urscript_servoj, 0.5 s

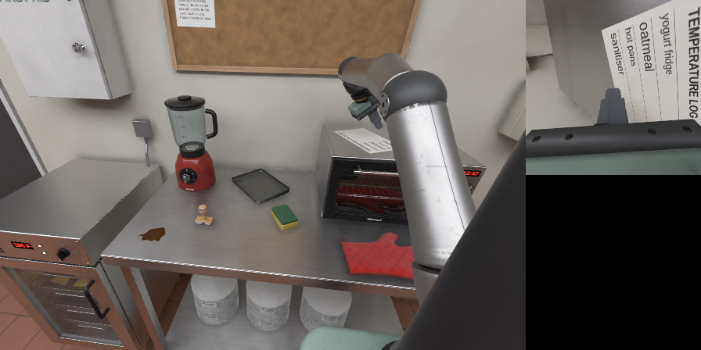R joints -16 37 -14 58 -30 80 -6, 688 -33 314, 16 -59 -79, -21 76 -62, 0. Torso joints 552. Base. Camera -162 269 579, 86 10 -51, 12 -99 1
servoj([-0.2861, 0.6495, -0.2409, 1.0182, -0.5175, 1.3903, -0.0999])
rq_move(255)
set_torso([0.552])
set_base([0.000, 0.000, 0.0000])

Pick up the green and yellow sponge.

servoj([-0.2886, 0.6477, -0.2415, 1.0207, -0.5191, 1.3900, -0.0975])
set_base([-0.001, 0.060, 0.0018])
